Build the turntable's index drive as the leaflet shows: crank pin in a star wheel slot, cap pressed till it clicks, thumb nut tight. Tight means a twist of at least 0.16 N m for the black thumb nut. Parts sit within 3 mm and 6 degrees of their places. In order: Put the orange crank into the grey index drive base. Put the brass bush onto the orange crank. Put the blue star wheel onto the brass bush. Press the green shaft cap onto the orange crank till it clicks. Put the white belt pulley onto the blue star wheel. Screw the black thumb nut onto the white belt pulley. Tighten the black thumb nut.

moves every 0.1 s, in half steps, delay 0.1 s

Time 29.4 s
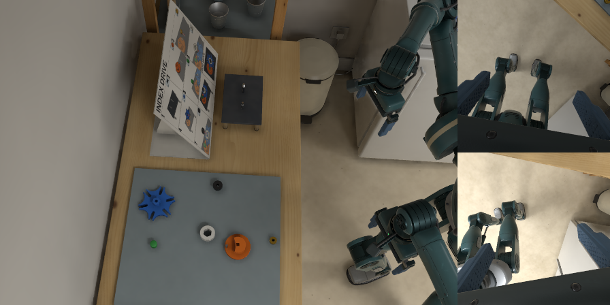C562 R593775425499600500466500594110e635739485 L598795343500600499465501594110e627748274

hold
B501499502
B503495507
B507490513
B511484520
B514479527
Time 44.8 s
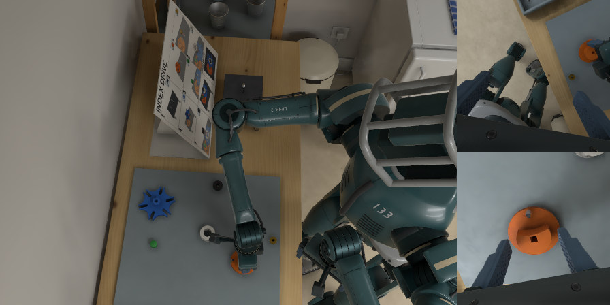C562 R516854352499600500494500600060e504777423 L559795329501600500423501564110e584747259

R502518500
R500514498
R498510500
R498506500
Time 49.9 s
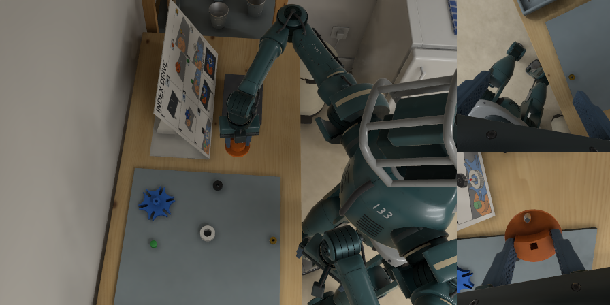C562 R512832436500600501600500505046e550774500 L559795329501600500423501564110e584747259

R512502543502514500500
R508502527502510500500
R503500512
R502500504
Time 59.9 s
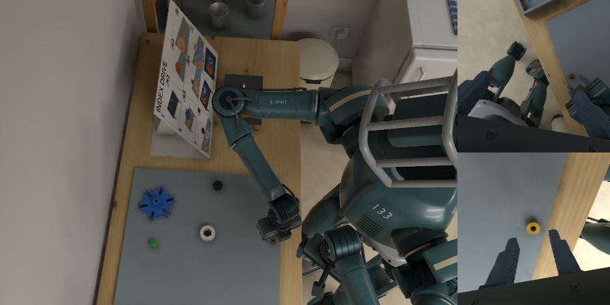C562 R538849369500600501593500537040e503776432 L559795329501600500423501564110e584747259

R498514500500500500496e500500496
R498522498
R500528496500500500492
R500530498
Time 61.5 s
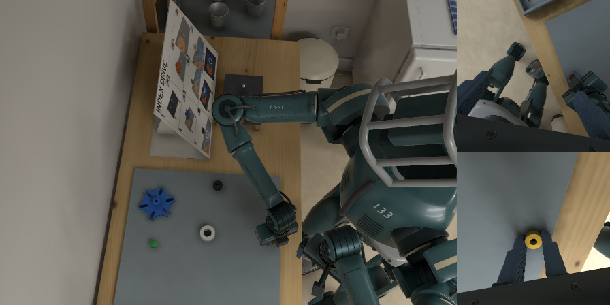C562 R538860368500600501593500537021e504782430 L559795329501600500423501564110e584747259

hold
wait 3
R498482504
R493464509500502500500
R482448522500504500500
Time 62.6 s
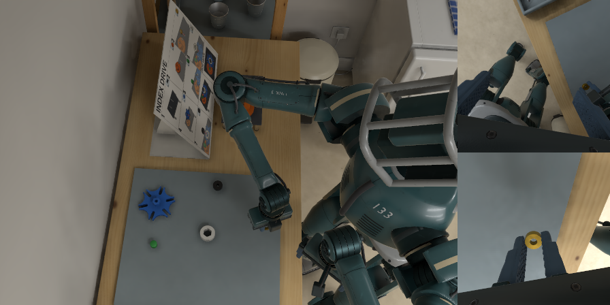C562 R531847377500600501595500532021e504774442 L559795329501600500423501564110e584747259

R460460566502508500500e528470585
R463466571502510500500
R465476575502510500500
R466482579500510500500
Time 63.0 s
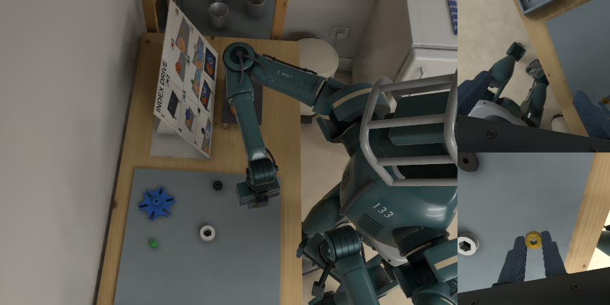C562 R523839391500600501596500526021e510768460 L559795329501600500423501564110e584746259

R464482579500510500500
R466482579502510500500
R468484579502510500500
R476488582500510500500
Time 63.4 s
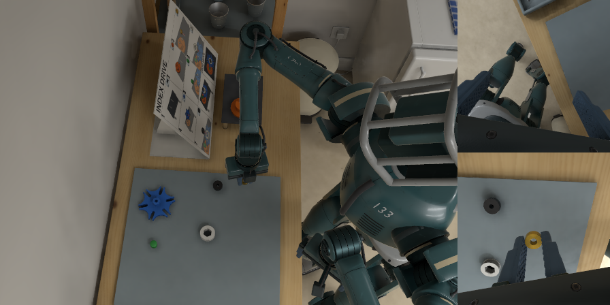C562 R516835407500600501598500519021e521769479 L559795329501600500423501564110e584746259

R486492585500510500500
R494496588502510500500
R496496588502510500500
R498498586502510500500
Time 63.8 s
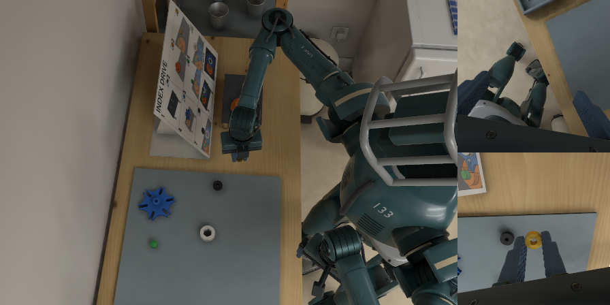C562 R512834425500600501599500512021e536771493 L559795329501600500423501564110e584746259

R500498586500510500500
R502498587500510500500e585526534
R502498589500510500500
R504500587502510500500e581528520
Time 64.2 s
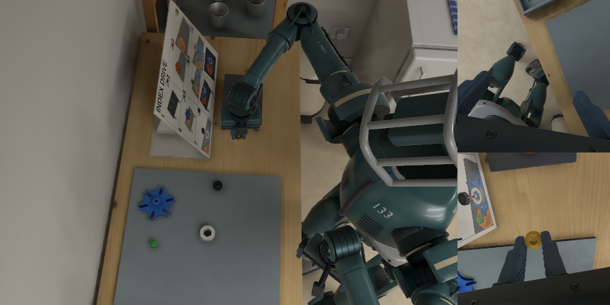C562 R512833443500600501600500505021e554775502 L559795329501600500423501564110e584747259

R508500585502510500500
R512502586502508500500
R514502586500506500500
R514502586500506500500e568518500
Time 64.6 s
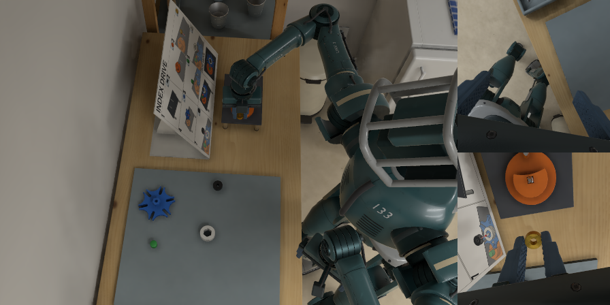C562 R514833461500600501600500499021e571780506 L559795329501600500423501564110e584747259

R514502586500506500500
R512504588502506500500
R512506588
R509506577e534508497
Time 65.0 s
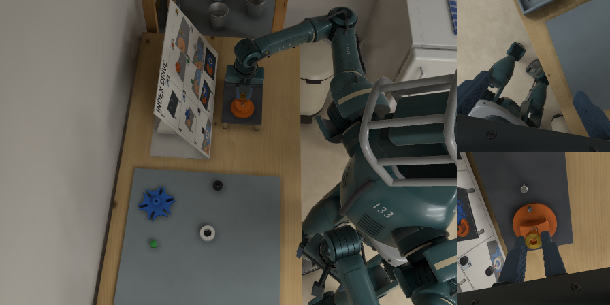C562 R516834479500600501600500495021e585783506 L559795329501600500423501564110e584746259

R508508563500502500500
R506506543
R504504526
R501502512
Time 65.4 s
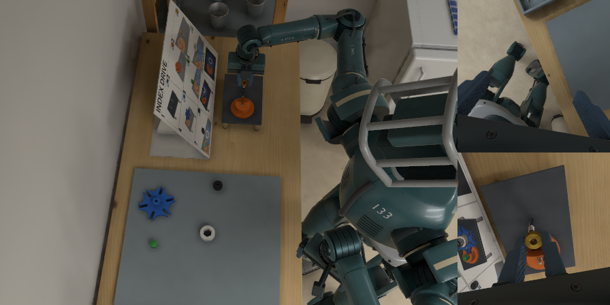C562 R517835491500600501600500494021e591784506 L559795329501600500423501564110e584747259

R500502504
R500500500
R500500500
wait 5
R498502500
R498504500
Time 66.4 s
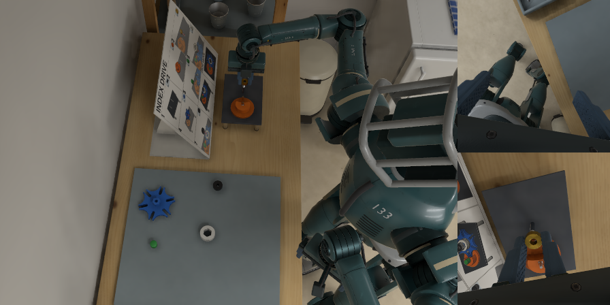C562 R517835492500600501600500494021e591783506 L559795329501600500423501564110e584747259

R498508500
R498508502
hold
hold
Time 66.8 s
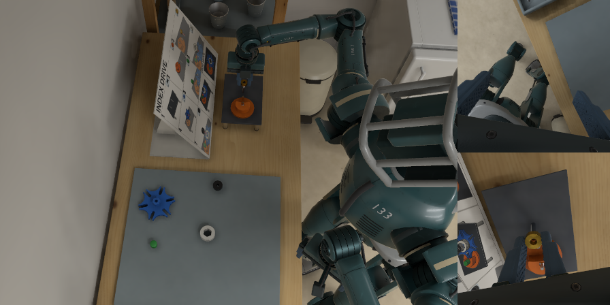C562 R517837492500600501600500494021e591783506 L559795329501600500423501564110e584747259

hold
R500502498
R502504500
R502506500
R500508502
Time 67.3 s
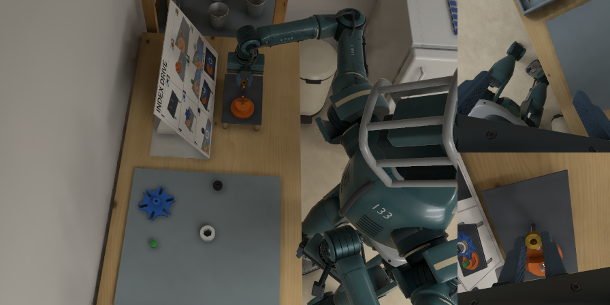C562 R517837492500600501600500494021e591783506 L559795329501600500423501564110e584747259

R500508502
R500506502e498506498
hold
hold
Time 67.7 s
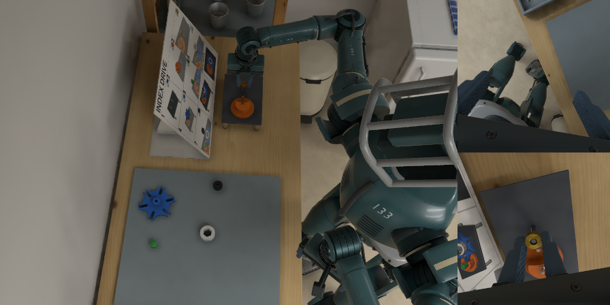C562 R517839492500600501600500494021e591784506 L559795329501600500423501564110e584747259

hold
hold
R500506500
R500510500
R500516500
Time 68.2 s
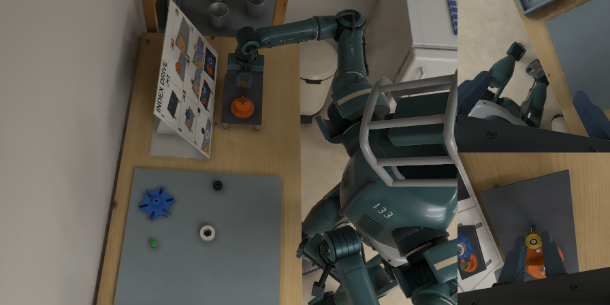C562 R517839492500600501600500494021e591784506 L559795329501600500423501564110e584747259

R502520500
R502524500
R502534500
R500526502
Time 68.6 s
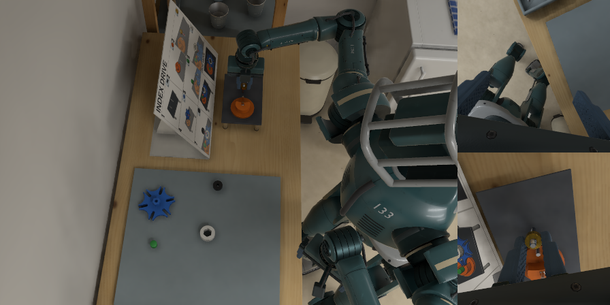C562 R517843492499600501600501494021e591784506 L559795329501600500423501564110e584747259

R500520502
R500518502e498506500
R500516502
R500512502
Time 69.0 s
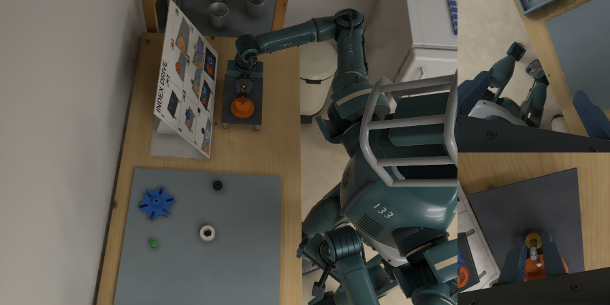C562 R517848492500600501600500494021e590784506 L559795329501600500423501564110e584747259

R500508502
hold
hold
R502502500500500500507
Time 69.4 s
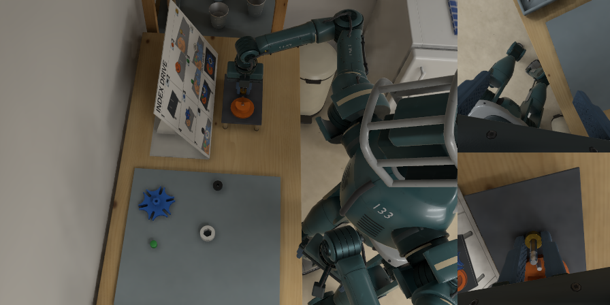C562 R517849492500600501600500494021e590784506 L559795329501600500423501564110e584747259

R502502500500500500515
hold
R498498500
hold
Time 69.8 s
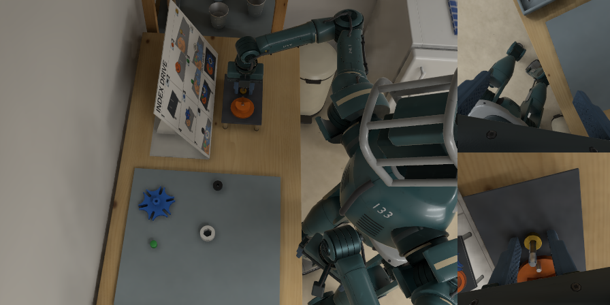C562 R517849492500600501600500494036e590784506 L559795329501600500423501564110e584747259

hold
hold
R500480500
R500460500500500500505
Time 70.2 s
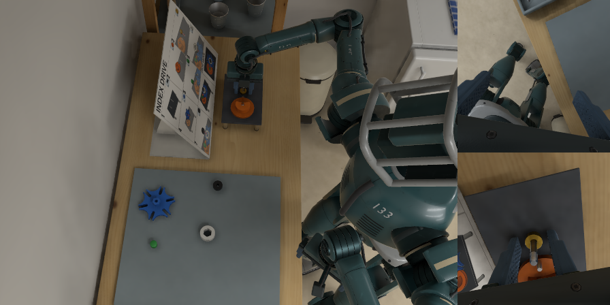C562 R517849492500600501600500494036e590784506 L559795329501600500423501564110e584747259

R502438500e504502498
R503428494500498500500
R497446464500494500500
R492474433500488498500
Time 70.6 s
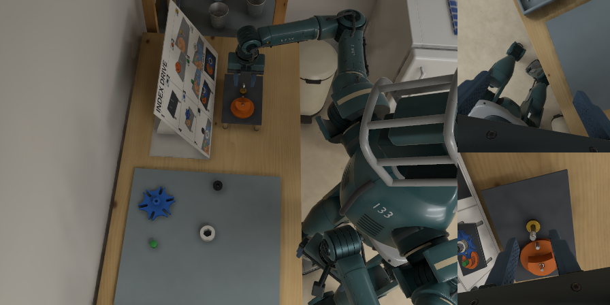C562 R517836491499600501600501495041e591784506 L559795329501600500423501564110e584747259

R488490414500486498500e459496506
R488492412500486500500
R490496411500486500500
R489498409500484500500
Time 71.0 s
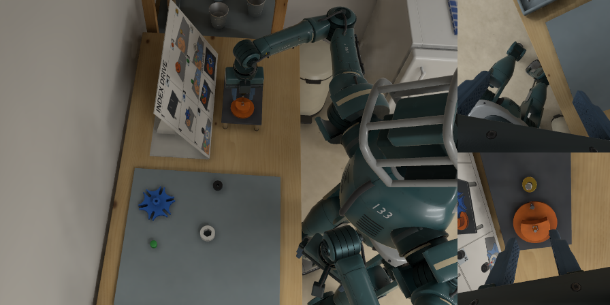C562 R515833474500600502600500504041e584783507 L559795329501600500423501564110e584747259

R487500408500484500500
R484500410498484500500
R484500412498484500500
R484500412498484500504
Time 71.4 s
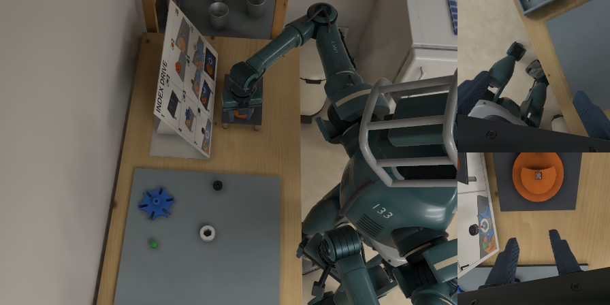C562 R513833455500600502599500516041e569779506 L559795329501600500423501564110e584747259

R484498412500484500500
R484498412500484500500
R478500414498482500497
R474502415498482500500e410476453
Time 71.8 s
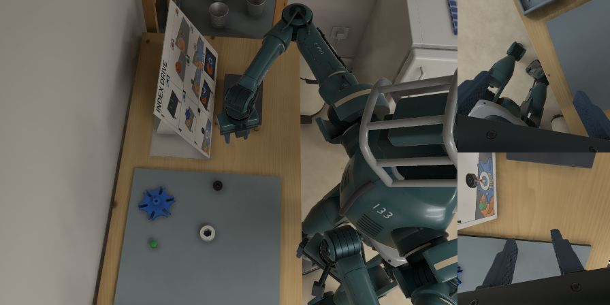C562 R510833437500600502596500527045e551775501 L559795329501600500423501564110e584747259

R466506418500484500500
R459506422500484502500
R455508423498482500500e423482439
R455506423498482500500
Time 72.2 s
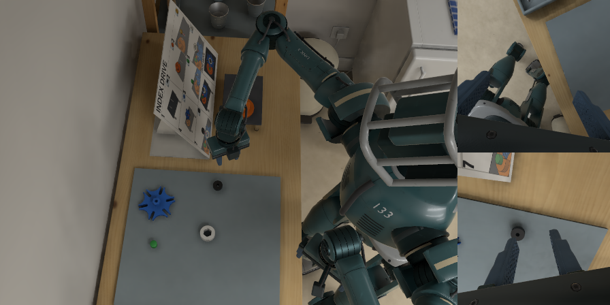C562 R502834420500600502592500539042e532770490 L559795329501600500423501564110e584746259

R453508425500482502500
R448510429500482502500
R437512446500482500500
R425514461498482500500e463498444
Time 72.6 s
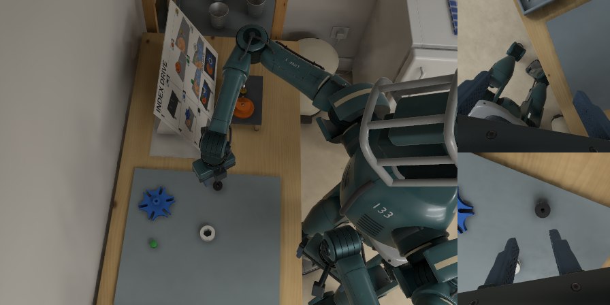C562 R492836404500600502586500551042e518768475 L559795329501600500423501564110e584746259

R419516466498482502500
R419518468500482502500
R420520474500484500500
R419522484500486500500
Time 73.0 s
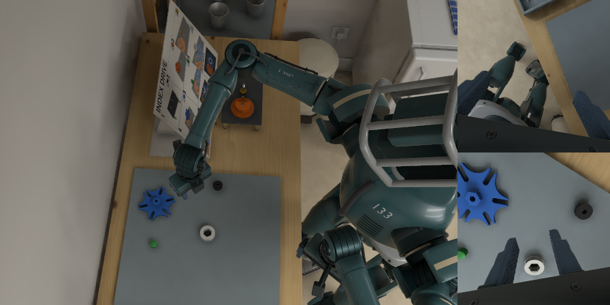C562 R476840397500600502579499561042e511769463 L559795329501600500423501564110e584747259

R416524496500488502500
R415524504500490502500
R425522509500492502500
R439520508500494502500
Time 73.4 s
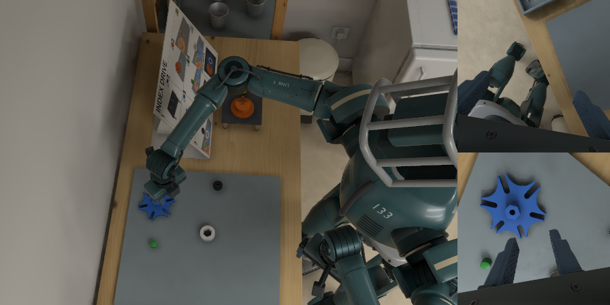C562 R459844396500600501574499567042e507773452 L559795329501600500423501564110e584747259

R457514508500496502500
R471508505
R486504503500498500500
hold
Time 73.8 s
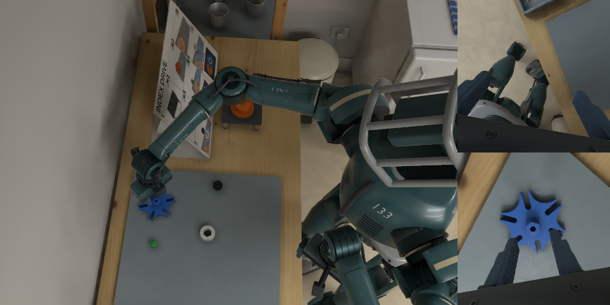C562 R450847397499600501572500569042e505775446 L559795329501600500423501564110e584747259

hold
R500500502
hold
hold
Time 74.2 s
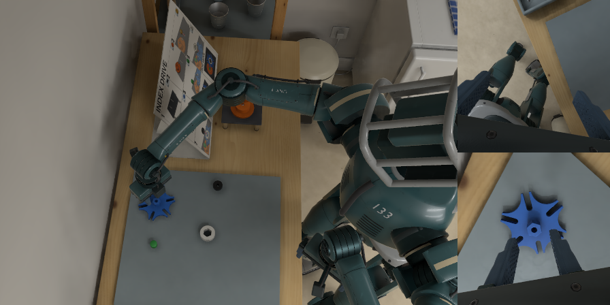C562 R450847397499600501572500570042e505776445 L559795329501600500423501564110e584747259

R500506500
R500514500500500500497
R500524502500500500507
R500530502
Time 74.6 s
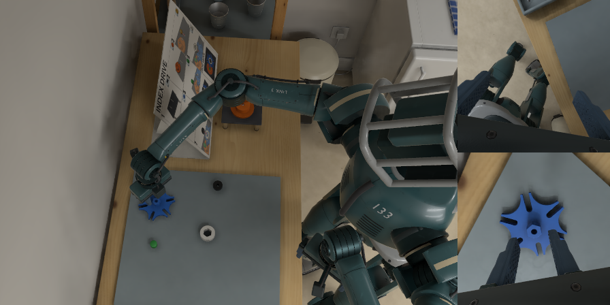C562 R450849397499600501572500570039e505776445 L559795329501600500423501564110e584747259

R502532500500500500497
R502532500500500500496
R500528500
R500524500
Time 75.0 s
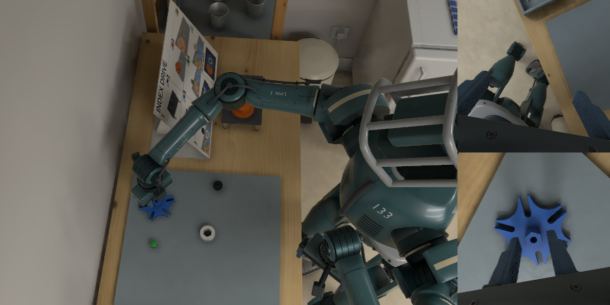C562 R450855397499600501572500570035e505779444 L559795329501600500423501564110e584747259

R500516498
R500510500
hold
R500502500
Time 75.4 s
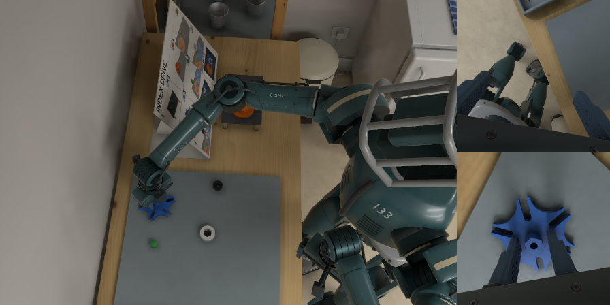C562 R450858397499600501572500570035e505781444 L559795329501600500423501564110e584747259

hold
hold
R500500500500500500465
hold
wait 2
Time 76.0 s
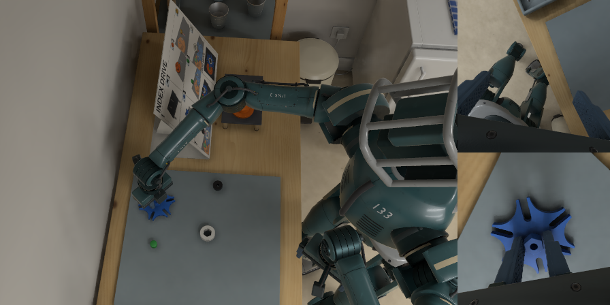C562 R450859397499600501572500570022e505782444 L559795329501600500423501564110e584747259

hold
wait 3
R502482498
R506462497
R521444494500504500500e504462522
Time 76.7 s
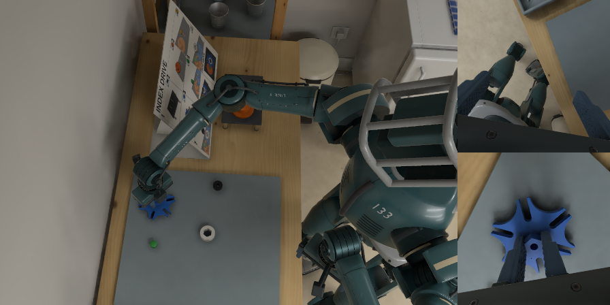C562 R451856397499600501572500570021e505781444 L559795329501600500423501564110e584747259

R537436491500508500500
R555440491500510500500
R567448490500510500500
R573450491500510500500
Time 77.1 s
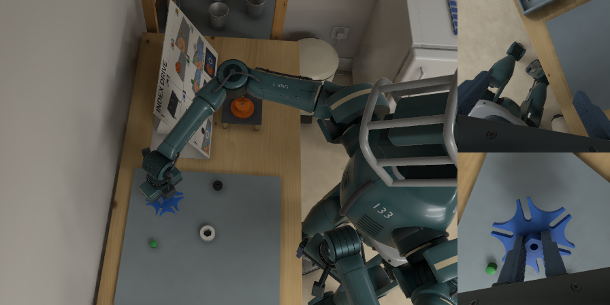C562 R459844395499600501575500566021e506773450 L559795329501600500423501564110e584747259

R577452495500512498500
R580464508500514498500
R582476522500516498500
R582482530500518498500e529486555
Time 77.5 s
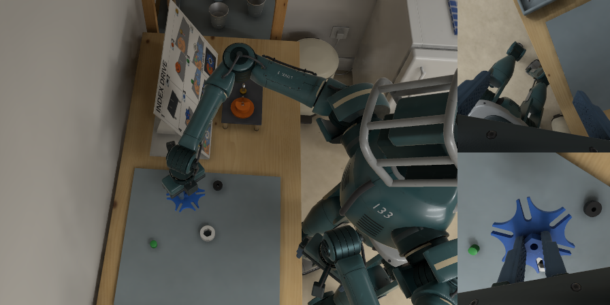C562 R476836396499600501581500559021e510768460 L559795329501600500423501564110e584747259

R579484532500518498500
R577486533500518500500
R574488541500518500500
R563492556500518498500
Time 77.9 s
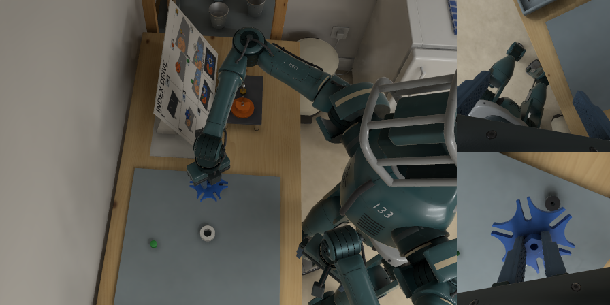C562 R492833403498600501588501548021e516766471 L559795329501600500423501564110e584746259

R552496569500520498500
R545498575500520498500
R545498577500518500500
R547498577500518500500
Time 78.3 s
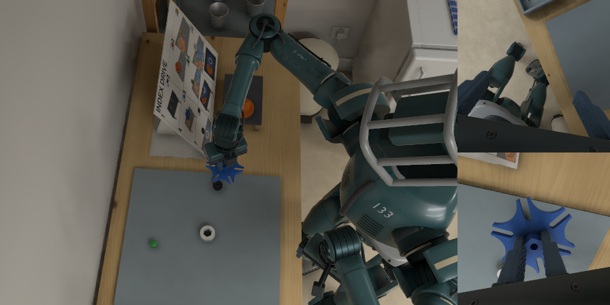C562 R503832418499600501594500535021e527768485 L559795329501600500423501564110e584746259

R547498579500518498500
R534498582500518498500
R520498584502518500500
R514500588502518500500e589530535
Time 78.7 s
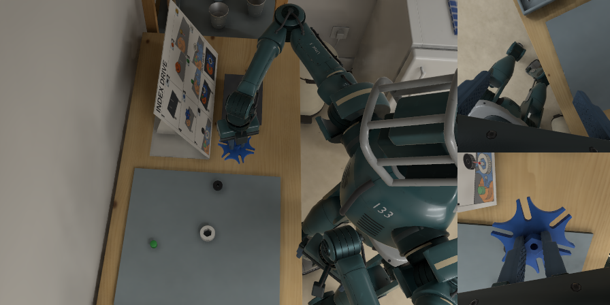C562 R511831435500600501597500523021e545772498 L559795329501600500423501564110e584746259

R514502590500518498500
R512500589500518498500
R512498589502516500500e583526514
R512500589502516500500
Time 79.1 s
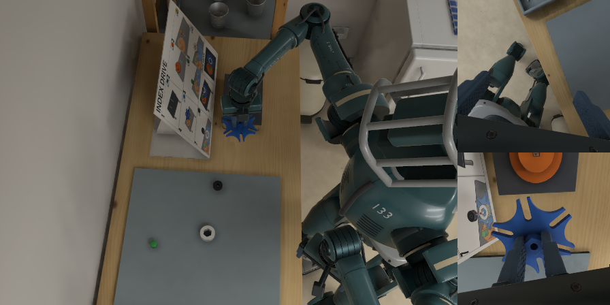C562 R513831453500600501599500510021e564778505 L559795329501600500423501564110e584747259

R510498587500514500500
R512500589500512500500
R512500589502510500500e558518498
R513502592502510500500
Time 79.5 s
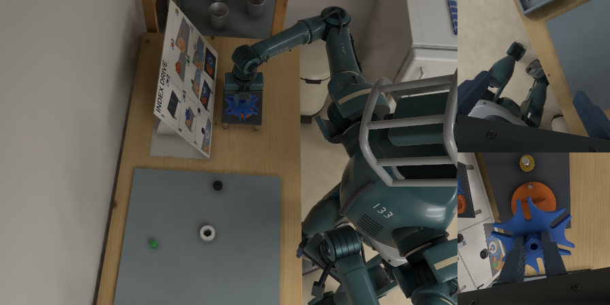C562 R515831472500600501600500501021e579782507 L559795329501600500423501564110e584747259

R512502588500510500500
R507504575500508500500
R502508558502506500500e516506498
R500514538
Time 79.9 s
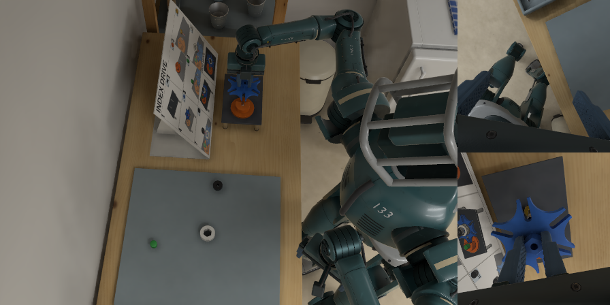C562 R517832489500600501600500495021e589784506 L559795329501600500423501564110e584747259

R500516522
R499512508
hold
hold
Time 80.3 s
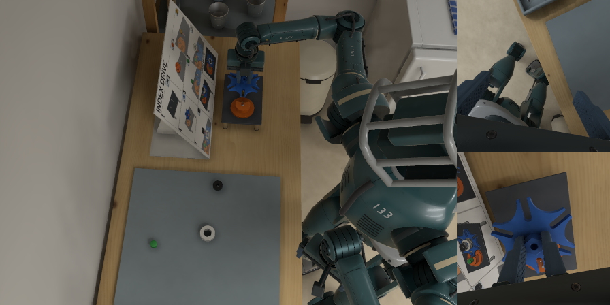C562 R517835493500600502600500494021e590785506 L559795329501600500423501564110e584747259

hold
R502500500
R502504502
hold
R500504502
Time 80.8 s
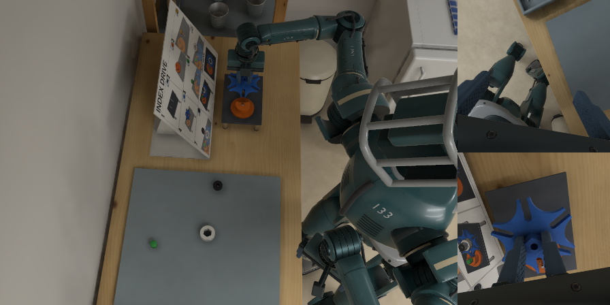C562 R517835493500600502600500494021e591785506 L559795329501600500423501564110e584747259

hold
hold
hold
R500502498
R500506498
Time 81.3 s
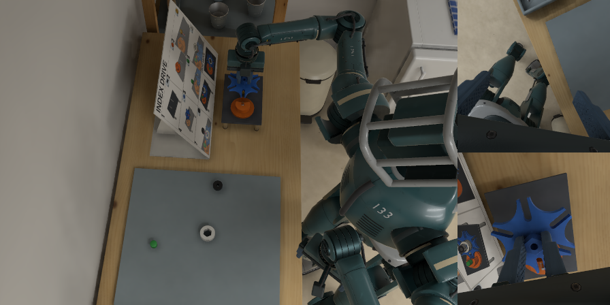C562 R517835493500600502600500494021e591785506 L559795329501600500423501564110e584747259

R500508500
R500508500
R500506500
R500506500
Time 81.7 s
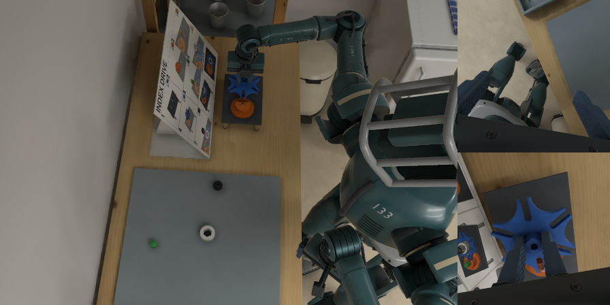C562 R517837493500600502600500494021e591785506 L559795329501600500423501564110e584747259

hold
hold
hold
R500508500
R500514500
